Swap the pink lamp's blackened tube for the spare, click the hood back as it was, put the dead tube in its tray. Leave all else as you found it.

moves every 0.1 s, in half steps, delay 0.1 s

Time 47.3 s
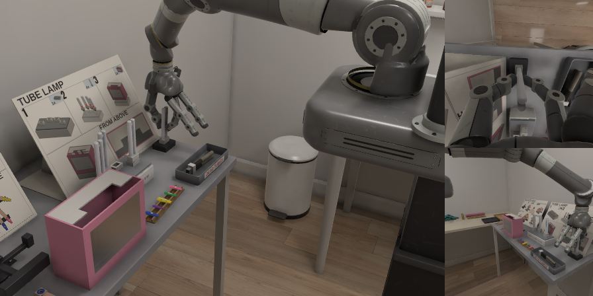C529 R462671596500600500590500456006t500486676i530624658m500515678r470623658e496550519

Ri500493506r500492506
Rt500511495i500492506m500483492r500492506
Ri500492506m500482493r500492506
Ri500492506r500492505
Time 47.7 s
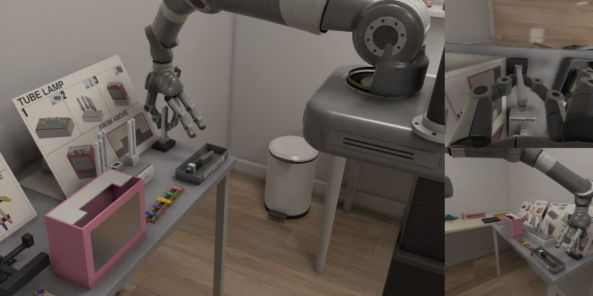C529 R462671596500600500590500456004t500486675i530614666m500514677r470613666e496550519

Ri500492505r500492505
Ri500492505m500482492r500492505
Rr500492505
Ri500494503r500492504
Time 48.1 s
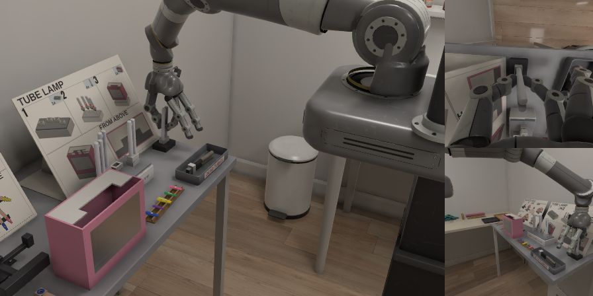C529 R462671596500600500590500456004t500486675i530605672m500514678r470603672e496550519

Rr500492504
Ri500495502r500494503
Ri500495502
Ri500495502
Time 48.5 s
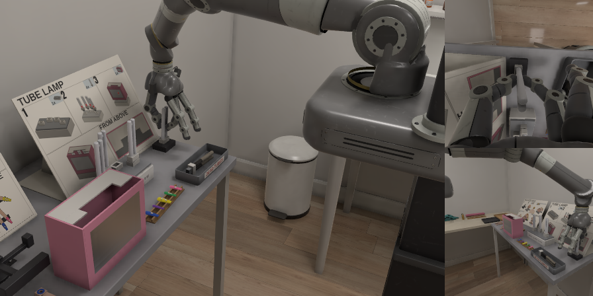C529 R462671596500600500590500456004t500486675i530598675m500514678r470595676e496550519

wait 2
R500498500
R500496500
R500494500
R500492500
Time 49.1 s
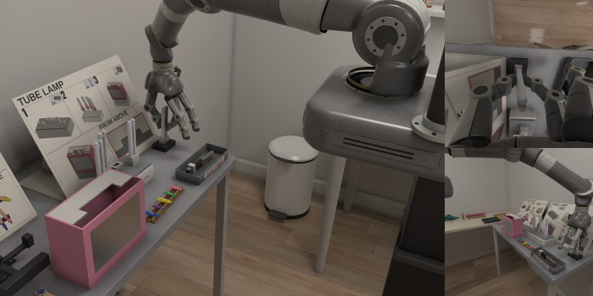C529 R462670596500600500590500456004t500486675i530595676m500514678r470595676e496550519

R500492500
R500492500
R500490500
R500488500
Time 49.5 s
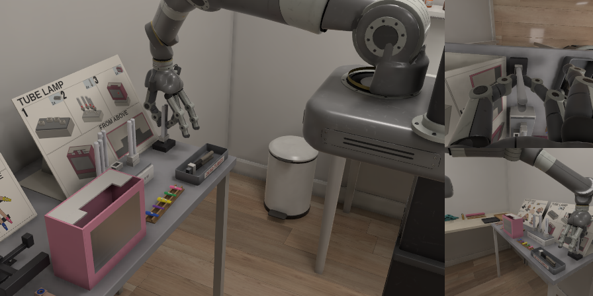C529 R462669596500600500590500456004t500486675i530595676m500514678r470595676e496548518

R500486500
R498484499
R498482499
R500480500
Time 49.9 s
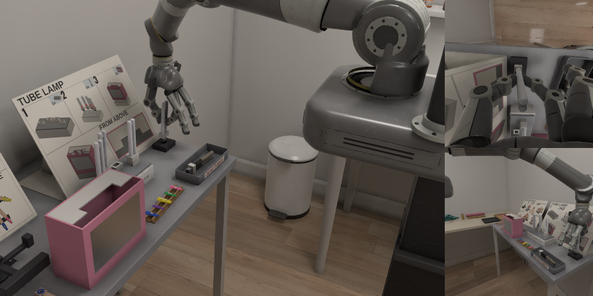C529 R461665596500600500590500457004t500486675i530595676m500514678r470595676e496546517

R502478501
R503478499
R501484498
hold
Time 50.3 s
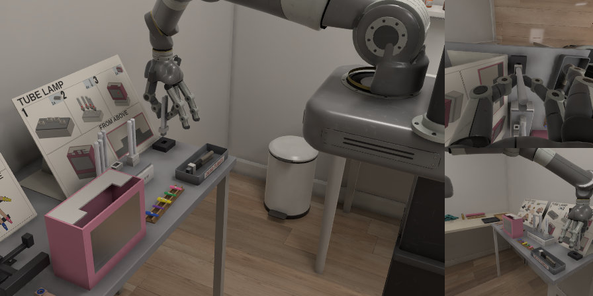C529 R462661596500600501590500456004t500486675i530595676m500514678r470595676e496543517

R500500500498500499500
hold
hold
R500490500
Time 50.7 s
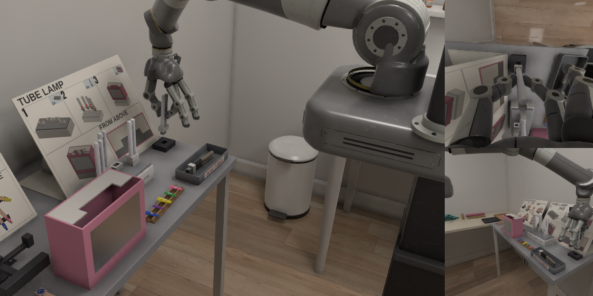C529 R462660596500600500590500456004t500486675i530595676m500514678r470595676e496543517

R498478499
R499466497
R499458497499498497500
R498444499498498496500
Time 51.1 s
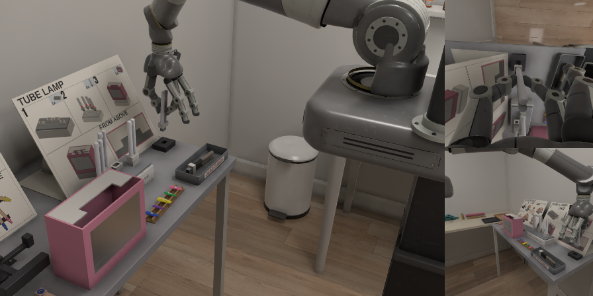C529 R461655596500600500590500457004t500486675i530595676m500514678r470595676e496539515

R497436501498500496500t500512495m500480491
R497432498498500496500t500513495m500479490
R496434495499498495500t500514494m500476489
R497434493499498495500t500516493m500474487
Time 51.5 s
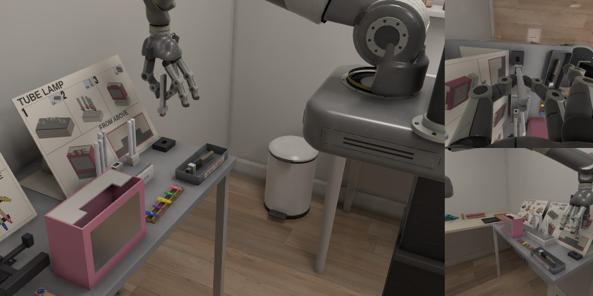C529 R461641596503600499590497458004t500487675i530595676m500514678r470595676e497532513

R496436491498500496500t500517492m500472486
R494440487498500496500
R491446480
R485456470
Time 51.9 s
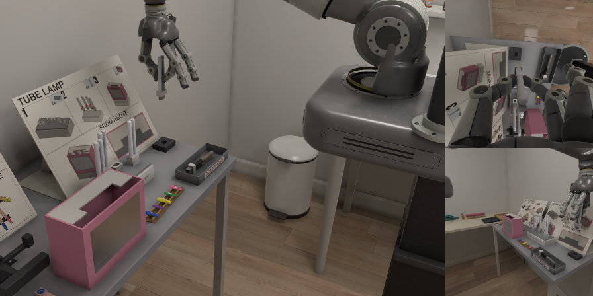C529 R460627593506600498591494458003t500487675i530595676m500513677r470595676e498525510

R481464461499500497500t500515493i500499501m500476488r500499500
R476470453t500510496i500498501m500484493
R472474446t500507497m500487495
R472480441i500499500
